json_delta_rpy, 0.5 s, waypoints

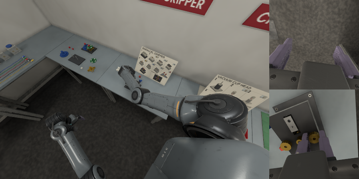R 537 -398 963, 0 0 -100, -2 100 0, 23. L 587 174 1056, 0 0 -100, 0 -100 0, 94. Base. Camera 200 -49 1791, 29 -35 -89, -77 -64 0

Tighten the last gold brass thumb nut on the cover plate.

{"right": {"position": {"x": 0.6, "y": -0.6, "z": 0.1}, "rotation": {"roll": 0.0, "pitch": 0.0, "yaw": -3.0}, "grip": 0.41}, "left": {"position": {"x": 0.0, "y": -0.3, "z": 0.3}}, "base": {"forward": -0.1, "left": -0.2, "turn_left": 0.0}}
